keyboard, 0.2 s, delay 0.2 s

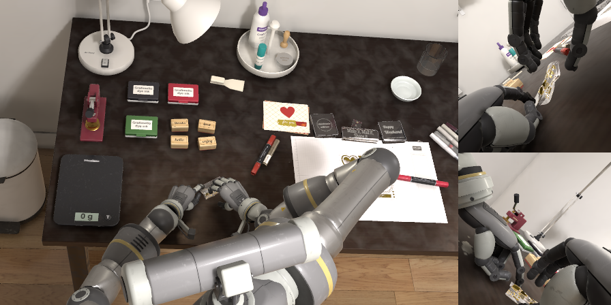R 160 1556 913, -34 85 40, -56 -53 64, 29, tips 12 19 105, 18 60 105, 3 60 105, -11 61 102, -23 63 92. L 96 1614 924, 24 92 31, -33 38 -86, 0, tips 27 -65 80, 24 -93 101, 5 -33 54, -8 -32 50, -18 -32 46. Camera 2360, 10 82 56, 99 -12 0

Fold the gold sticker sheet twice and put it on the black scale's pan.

R> r1
